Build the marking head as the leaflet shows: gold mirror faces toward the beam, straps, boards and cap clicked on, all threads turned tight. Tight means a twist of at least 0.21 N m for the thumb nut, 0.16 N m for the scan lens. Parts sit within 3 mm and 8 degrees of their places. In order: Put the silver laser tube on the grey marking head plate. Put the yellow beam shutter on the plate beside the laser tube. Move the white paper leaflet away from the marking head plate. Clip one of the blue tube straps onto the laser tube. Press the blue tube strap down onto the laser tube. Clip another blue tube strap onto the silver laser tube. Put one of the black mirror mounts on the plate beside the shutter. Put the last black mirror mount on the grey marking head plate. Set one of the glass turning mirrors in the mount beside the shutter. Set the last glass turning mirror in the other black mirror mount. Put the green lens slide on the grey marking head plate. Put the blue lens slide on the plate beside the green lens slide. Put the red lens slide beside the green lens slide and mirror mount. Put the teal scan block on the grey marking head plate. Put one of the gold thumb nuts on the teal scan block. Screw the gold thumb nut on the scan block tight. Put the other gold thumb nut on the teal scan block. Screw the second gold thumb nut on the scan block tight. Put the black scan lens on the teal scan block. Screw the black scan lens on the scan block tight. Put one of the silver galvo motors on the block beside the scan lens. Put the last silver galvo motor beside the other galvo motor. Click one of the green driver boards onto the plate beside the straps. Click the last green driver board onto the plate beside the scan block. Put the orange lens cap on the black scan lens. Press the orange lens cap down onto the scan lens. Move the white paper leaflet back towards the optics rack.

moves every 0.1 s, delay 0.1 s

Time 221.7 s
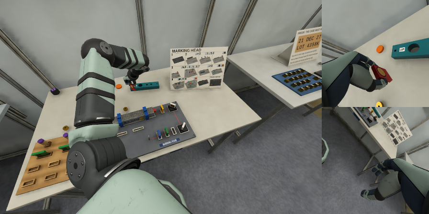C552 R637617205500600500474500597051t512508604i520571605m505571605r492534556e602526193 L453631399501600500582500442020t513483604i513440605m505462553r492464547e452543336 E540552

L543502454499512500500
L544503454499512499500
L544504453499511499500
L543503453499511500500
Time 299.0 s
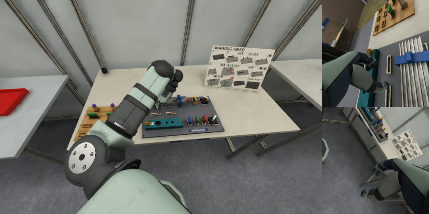C552 R637617205500600500474500597051t512508604i520571605m505571605r492534556e602526193 L502640365500600500570500572046t513490604i520432605m505432605r492466555e499558332 E540552

L498501504500493500500
L497501508500484500500
L496500513500474499500
L496499516500466499500
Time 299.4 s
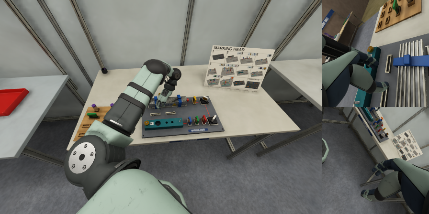C552 R636617205500600500474500597051t512508604i520571605m505571605r492534556e601526193 L502640368499600500557500582046t513490604i520432605m505432605r492466555e494559335 E540552

L497499518500462500500
L498499519500461500500
L498500519500461500500
L498501519501461500500
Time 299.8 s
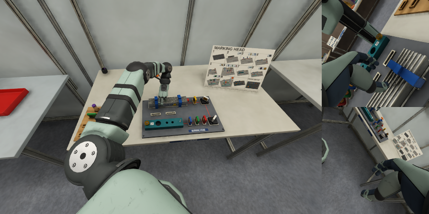C552 R637617205500600500474500597051t512508604i520571605m505571605r492534556e602526193 L501640375500600500506500600046t513490604i520432605m505432605r492466555e478565341 E540552

L497500519501460500500
L497499519501461499500
L497499519501461499500
L498499518500461500500
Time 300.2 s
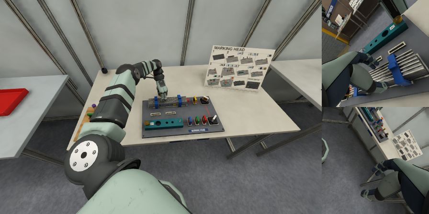C552 R637617205500600500474500597051t512508604i520571605m505571605r492534556e602526193 L501640384500600500450500586046t513490604i520432605m505432605r492466555e468568342 E540552

L499499518500461500500
L499498519501461500500
L499498520501461499500
L499498519501461499500
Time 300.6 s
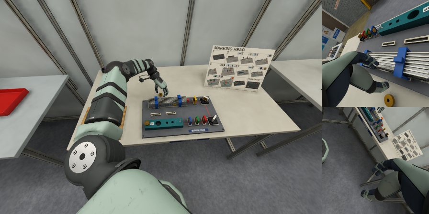C552 R637617205500600500474500597051t512508604i520571605m505571605r492534556e602526193 L500640392499600500410500544046t513490604i520432605m505432605r492466555e459565342 E540552

L498499519500461500500
L497499519500461500500
L498501519501461500500
L499504518501462500500
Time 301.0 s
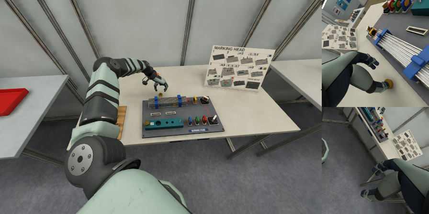C552 R637617205500600500474500597051t512508604i520571605m505571605r492534556e602526193 L500640401500600499401500488046t513490604i520432605m505432605r492466555e452561341 E540552

L499512517501466500500e497506501
L498520514501472500500
L498524509500483500500
L500522503
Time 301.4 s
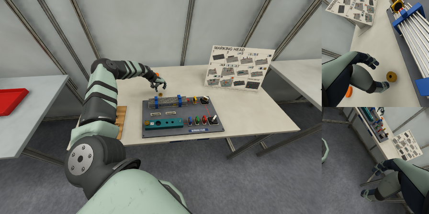C552 R637617205500600500474500597051t512508604i520571605m505571605r492534556e602526193 L499647408500600500417500445046t513490604i520432605m505432605r492466555e449562341 E540552

L500513500501499500500
hold
hold
hold
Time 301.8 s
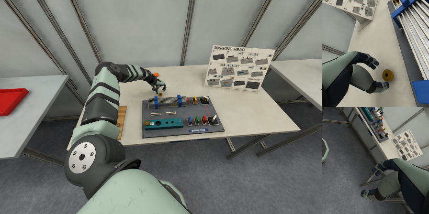C552 R637617205500600500474500597051t512508604i520571605m505571605r492534556e602526193 L500651408500600500418500443046t513490604i520432605m505432605r492466555e451566341 E540552

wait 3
L500499499
L500499499
hold
hold
L500508499
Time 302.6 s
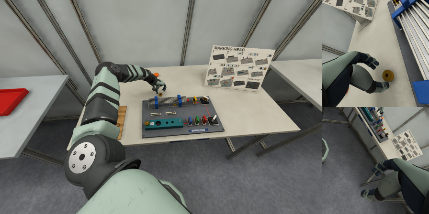C552 R637617205500600500474500597051t512508604i520571605m505571605r492534556e602526193 L500651408500600500418500443046t513490604i520432605m505432605r492466555e451566342 E540552

L499516498
L498518498
L499514498
L499507498
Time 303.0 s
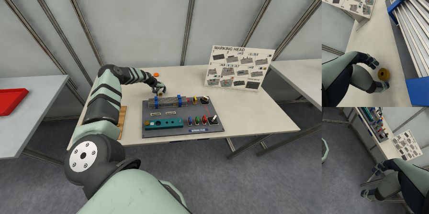C552 R637617205500600500474500597051t512508604i520571605m505571605r492534556e602526193 L500657408500600500418500443046t513490604i520432605m505432605r492466555e452569342 E540552

hold
L499499499
hold
Lt500498500i500502500m500501500
L500500498t500495500i500505500m500504500
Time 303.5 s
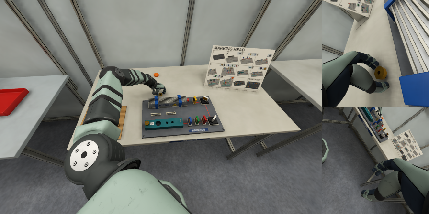C552 R637617205500600500474500597051t512508604i520571605m505571605r492534556e602526193 L499659408500600500418500443046t513490604i520432605m505432605r492466555e453571342 E540552

L501500497
L500500498t500496500i500505500m500504500
Lt500496500i500504500m500504500
Li500504500m500504500
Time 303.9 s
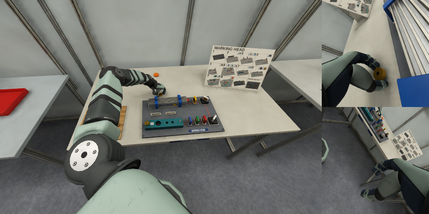C552 R637617205500600500474500597051t512508604i520571605m505571605r492534556e602526193 L500659407500600500418500443037t513485604i520437605m505436605r492466555e453570342 E540552

Lt500496500i500504500m500504500
Lt500496500i500504500m500504500
Lt500496500i500504500m500504500
Lt500496500i500504500m500504500
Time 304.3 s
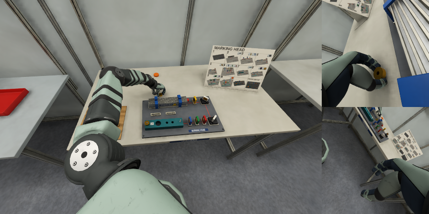C552 R637617205500600500474500597051t512508604i520571605m505571605r492534556e602526193 L500659408500600500418500443027t513481604i520442605m505441605r492466555e453571342 E540552

Lt500501500i500499500m500504500
Lm500504501
Lt500495499i500502500m501500500
Lt501488497i500506499m500502498r500500498
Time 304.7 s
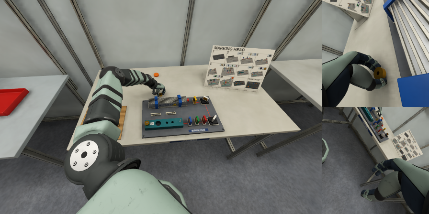C552 R637617205500600500474500597051t512508604i520571605m505571605r492534556e602526193 L500659408500600500418500443026t513482605i520442605m505445605r492466555e453571342 E540552

Lt501488498m500502498
Lt501492499i499504499r500500497
L500498499t501491498i499505499m500504499
L500493499t501489498i499506499r500500498
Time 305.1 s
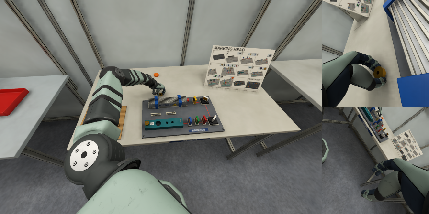C552 R637617205500600500474500597051t512508604i520571605m505571605r492534556e602526193 L500659408500600500418500443023t513479604i520443605m505444605r492466553e453571342 E540552

L500486499t501488497r500500498
L500480500t501487497i499508498m500506498r500500498
L499480499r500500498
L498487499t501486496i499509497m500507497r500500498
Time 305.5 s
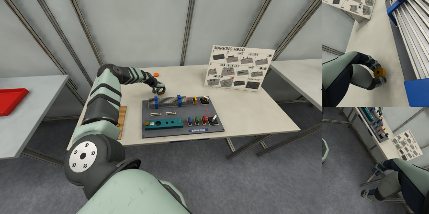C552 R637617205500600500474500597051t512508604i520571605m505571605r492534556e602526193 L500654408500600500418500443022t513478604i520443606m505444605r492466550e452567342 E540552

Lt502484495i499510497r500499498
L500499499t502483495m500507497
L500499499m500507498r500499499
L500497499r500499499
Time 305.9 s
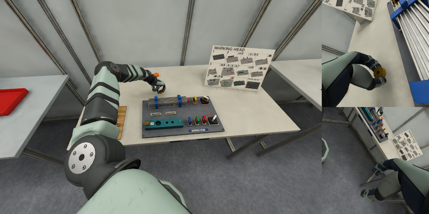C552 R637617205500600500474500597051t512508604i520571605m505571605r492534556e602526193 L500651408500600500418500443021t513478604i521444605m505445604r492465548e451565341 E540552

L499487498500497500500
L500477495500493500500
L505472488500482500500
L508475481500470500500e489478493
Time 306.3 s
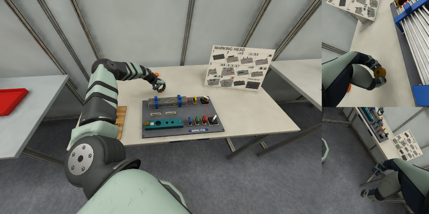C552 R637617205500600500474500597051t512508604i520571605m505571605r492534556e602526193 L500647407500600500421500439021t513478604i521444605m506445605r492464547e449561340 E540552

L510483478500464500500
L509492477500463500500
L510497477500462500500
L510498477500462500500
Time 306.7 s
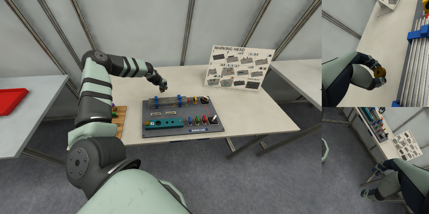C552 R637616205500600500474500597051t512508604i520571605m505571605r492534556e602526194 L504640399500600500458500409021t513478604i521444605m506445605r492464547e448553339 E540552

L510498477500462500500
L510499476500461500500t503483495
L510500477500461501500
L510501477500461501500
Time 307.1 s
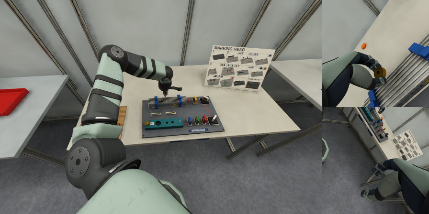C552 R637617205500600500474500597051t512508604i520571605m505571605r492534556e602526193 L508639389501600500513500401021t513478604i521444605m506445605r492464547e464550339 E540552

L510501476500461500500e560502488
L510501476500461500500e562499481
L510500476500461500500e558501477
L510500476500461500500e554507475
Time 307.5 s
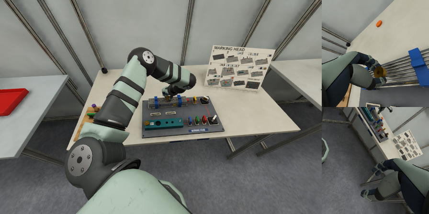C552 R637617205500600500474500597051t512508604i520571605m505571605r492534556e602526193 L513639380500600501564501423021t513478604i521444605m506445605r492464547e488550335 E540552

L510500477500462500500e549511474
L510500477500462500500e544516474
L509500477500462500500e538520475
L508500477499462500500e532523477
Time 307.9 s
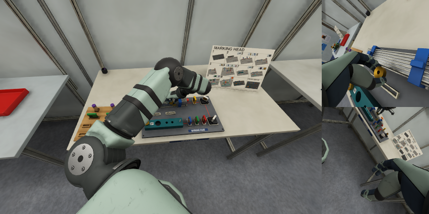C552 R636617205500600500474500597051t512508604i520571605m505571605r492534556e601526194 L517640370499600501595501469021t513478604i521444605m506445605r492464547e507554325 E540552

L509499477499462500500e526522479
L509499477500462500500e518518485
L508499476500462500500e509516493
L507500475499462500500e502510500
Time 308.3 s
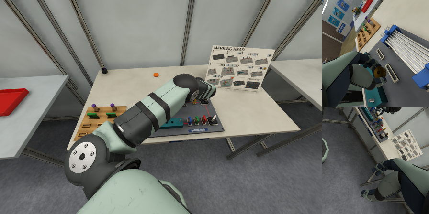C552 R636617205500600500474500597051t512508604i520571605m505571605r492534556e601526194 L522640361498600501597501525021t513478604i521444605m506445605r492464547e518561317 E540552

L507500475499462500500e494505507
L506499476500462500500e489498512
L507499477500462500500e483495517
L507500477499465500500e478495521
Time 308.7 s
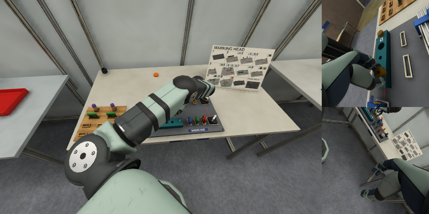C552 R636617205500600500474500597051t512508604i520571605m505571605r492534556e601526194 L526639351498600500569501572021t513478604i521444605m506445605r492464547e516563319 E540552

L506499481499471500500e476497522
L504499486500478500500e476499520
L502502491500486500500e483503514
L500504495500493499500e489504508
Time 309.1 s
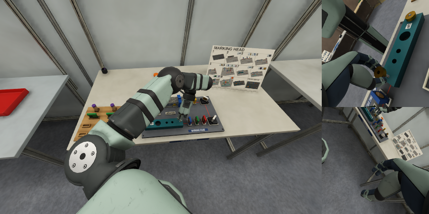C552 R636617205500600500474500597051t512508604i520571605m505571605r492534556e601526194 L529640343498600499532502595021t513478604i521444605m506445605r492464547e506561328 E540552

L499504497
hold
hold
hold
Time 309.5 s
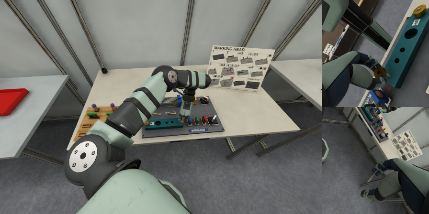C552 R637617205500600500474500597051t512508604i520571605m505571605r492534556e601526193 L530641342499600499526502597021t513478604i521444605m506445605r492464547e503562330 E540552

L498499499t503483495i498510497
hold
L498501499500500501500
L499502500500500502500
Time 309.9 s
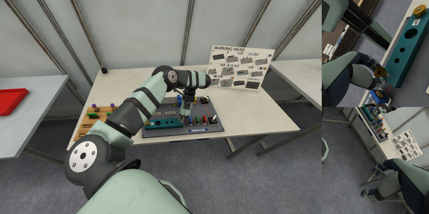C552 R637617205500600500474500597051t512508604i520571605m505571605r492534556e601526193 L530641342499600499526502597021t514478604i521444605m506446605r492464547e503562330 E540552

L499504499500500502500e506501496
L499505499e501501501
L497506499e499502501
L497506500e500503501
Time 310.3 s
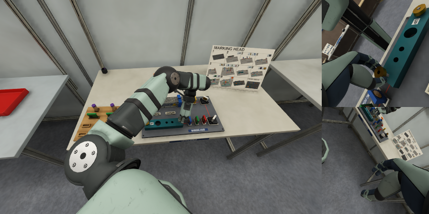C552 R636617205500600500474500597051t512508604i520571605m505571605r492534556e601526194 L530643342496600499526502597021t514478604i521444605m506446605r492464547e504562329 E540552

Le501502500
hold
hold
hold
hold
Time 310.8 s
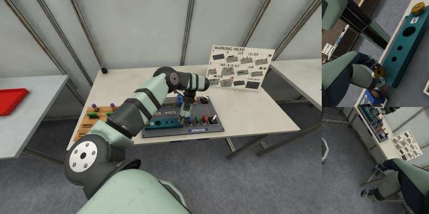C552 R636617205500600500474500597051t512508604i520571605m505571605r492534556e601526194 L530644342496600499526502597021t514478604i521444605m506446605r492464547e504563330 E540552

L497499498
hold
hold
hold
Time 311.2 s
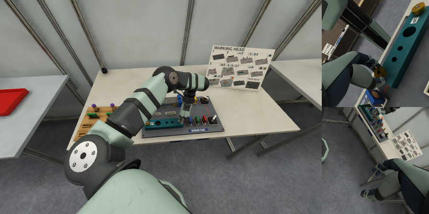C552 R636617205500600500474500597051t512508604i520571605m505571605r492534556e601526193 L530644342497600499526502597021t514478604i521444605m506446605r492464547e503563330 E540552

L498506499501500502500
L498510500501500503500
L498508500
L498503499500500501500
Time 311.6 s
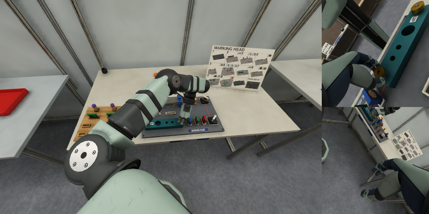C552 R636617205500600500474500597051t512508604i520571605m505571605r492534556e601526194 L530647343494600499526502597021t514478604i521444605m506446605r492464547e505564329 E540552

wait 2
Lt501480494i498511497m499507498
Lt502477492i498513496m499508497
Lt502476492
L498502499500502500500
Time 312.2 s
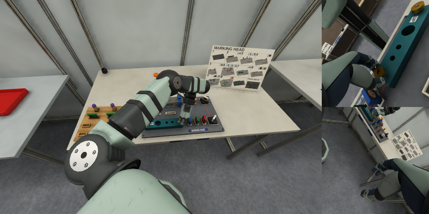C551 R636617205500600500474500597051t512508604i520571605m505571605r492534556e601526194 L530647343493600500526502597020t514478604i520444605m505446604r492464547e506565328 E540552

L498501499500512500500m500508497
L498501499500525500500
L497502498500540500500
L497502498500552500500
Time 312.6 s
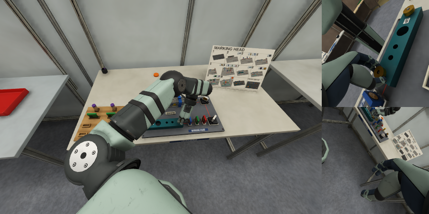C552 R637617205500600500474500597051t512508604i520571605m505571605r492534556e602526194 L530647343493600501542502591020t514478604i521444605m505446604r492464547e511564325 E540552

L496502499500558500500
L495502499500559500500
L496502499500559500500
L496502500499559500500
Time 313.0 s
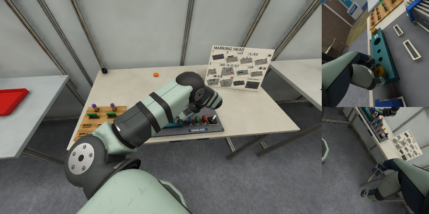C551 R636617206500600500474500597051t512508604i520571605m505571605r492534556e601526194 L529647343496600506594502533020t514478604i521444605m505446604r492464547e520555312 E540552

L496502500499560500500e499478489
L496502500500560500500e489482504
L496502502500560500500e487482506
L496501502500560500500t500476492i497514496e489481501
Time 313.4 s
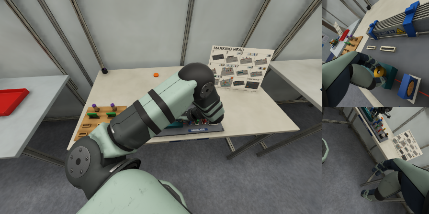C551 R636617206500600500474500597051t512508604i520571605m505571605r492534556e601526195 L529647343502600507587502451020t514478604i521444605m505447604r492464547e519544308 E540552

L497501502500559500500
L498502502500558500500
L498502501500553500500
L498502501500547500500
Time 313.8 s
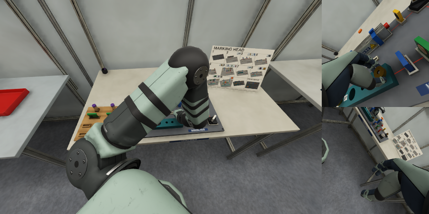C551 R636617206500600500474500597051t512508604i520571605m505571605r492534556e601526195 L529647343506600503520502402020t513478604i519444605m504447604r492464547e514536309 E540552

L498502501500543500500
L498502501500540500500
L498502501500538500500
L498502501500538500500
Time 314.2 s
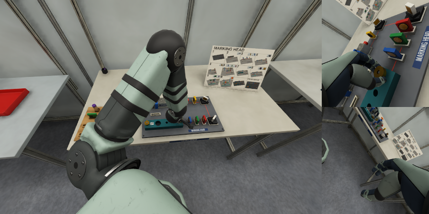C551 R637617206500600500474500597051t512508604i520571605m505571605r492534556e602526194 L529647343506600499457502410020t513478604i519444605m504447604r492464547e500532318 E540552

L499502501500539499500
L499502501500540499500
L500502501500543499500
L500502500500550500500
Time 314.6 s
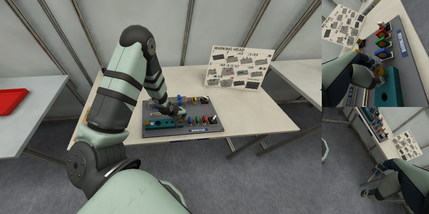C551 R637617206500600500474500597051t512508604i520571605m505571605r492534556e602526194 L529647344505600496416502446020t513477604i519444605m504447604r492464547e484534329 E540552

L500502500500557500500
L500502499500559500500
L500502499499559500500
L500501498499560500500
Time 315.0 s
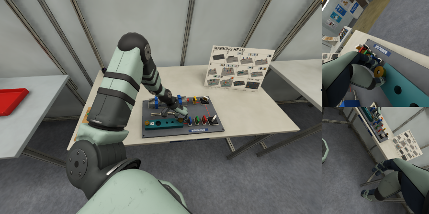C551 R637617205500600500474500597051t512508604i520571605m505571605r492534556e602527194 L530647343501600494402502520020t513478604i519444605m504447604r492464547e482540333 E540552

L499501498500560499500
L499501497500560499500
L499501497500560500500
L499502496500559500500
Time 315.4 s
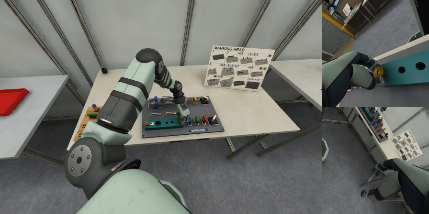C552 R637617205500600500474500597051t512508604i520571605m505571605r492534556e602526193 L530647343496600495451502587020t513477604i519444606m504446605r492464547e492551333 E540552

L498502496500559500500
L498502496500559500500
L497502496500556500500
L497502497500545500500
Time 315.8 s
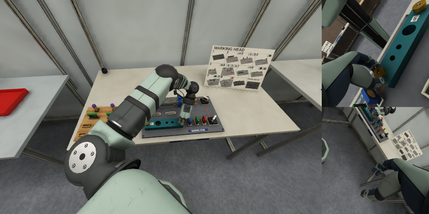C552 R637617205500600500474500597051t512508604i520571605m505571605r492534556e601526193 L530647342494600500534502594020t512478604i519444605m504447604r492464547e505561328 E540552

L498502498499532501500
L498501499499517501500
hold
L498502499
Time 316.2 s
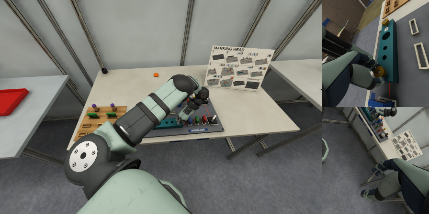C551 R636617205500600500474500597051t512508604i520571605m505571605r492534556e601526194 L530647343493600503574503568020t513478604i519444605m504447604r492464547e515564321 E540552

hold
Lt500484495i499510497m500505498
Lt500496499i500502499m500501499
Lt500501500i500499500m500499500
hold
L498501500i499499500m500499500
